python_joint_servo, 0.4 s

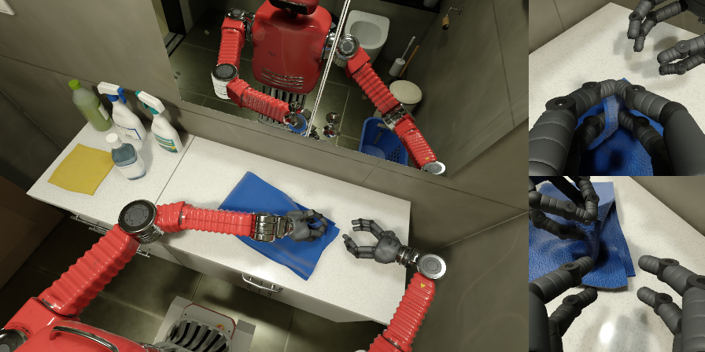R joints 61 55 -22 60 -66 94 -161, 616 -432 77, 30 83 -47, 94 -34 0, 42, tips 18 -29 146, 18 29 147, -18 29 146, -18 -29 147. L joints 97 -10 -87 69 -120 42 -55, 604 -325 84, 46 -69 -56, -83 -56 1, 0, tips 19 3 147, 18 -6 148, -18 -8 148, -18 8 148. Torso joints 313. Camera 257 -206 922, 48 11 -87, 32 -95 5
right.servo_j([1.072, 0.964, -0.377, 1.043, -1.150, 1.632, -2.812])
right.gripper.move(0.042)
right.move_thumb(0.018, -0.029, 0.146)
right.move_index(0.018, 0.029, 0.147)
right.move_middle(-0.018, 0.029, 0.146)
right.move_ring(-0.018, -0.029, 0.147)
left.servo_j([1.699, -0.168, -1.523, 1.208, -2.099, 0.728, -0.956])
left.gripper.move(0.000)
left.move_thumb(0.019, 0.003, 0.147)
left.move_index(0.018, -0.006, 0.148)
left.move_middle(-0.018, -0.008, 0.148)
left.move_ring(-0.018, 0.008, 0.148)
torso.move(0.313)

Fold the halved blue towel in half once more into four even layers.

right.gripper.move(0.043)
right.move_thumb(0.018, -0.030, 0.146)
right.move_ring(-0.018, -0.029, 0.146)
left.servo_j([1.643, -0.166, -1.498, 1.161, -2.079, 0.645, -0.963])
left.move_thumb(0.019, -0.023, 0.130)
left.move_index(0.018, 0.034, 0.120)
left.move_middle(-0.018, 0.032, 0.120)
left.move_ring(-0.018, -0.033, 0.120)
